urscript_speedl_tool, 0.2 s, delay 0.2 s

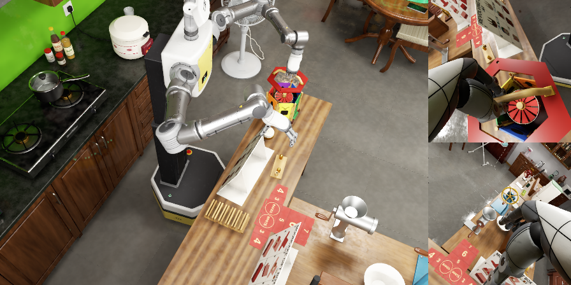R 265 1255 976, 0 100 0, 95 0 -30, 104, tips 9 -10 133, 25 112 135, 6 113 135, -11 113 131. L 441 1576 1670, 5 96 28, 22 -29 93, 0, tips 18 -44 134, 26 -55 135, 6 -52 134, -11 -47 60. Base. Camera 1898, 1 80 60, 100 -1 0

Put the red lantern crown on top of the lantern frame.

speedl(in_tool([0.000, 0.000, 0.000, 0.00, 0.00, 0.00]), a=5) # right
rq_move(0) # right
set_thumb([0.000, 0.000, 0.000]) # right
set_index([0.000, 0.000, 0.000]) # right
set_middle([0.000, 0.000, 0.000]) # right
set_ring([0.000, 0.000, 0.000]) # right
speedl(in_tool([-0.004, -0.043, 0.141, 0.00, 0.00, 0.00]), a=5) # left
rq_move(255) # left
set_thumb([0.000, 0.000, 0.000]) # left
set_index([0.000, 0.000, 0.000]) # left
set_middle([0.000, 0.000, 0.000]) # left
set_ring([0.000, 0.000, 0.000]) # left
set_base([0.000, 0.000, 0.00])
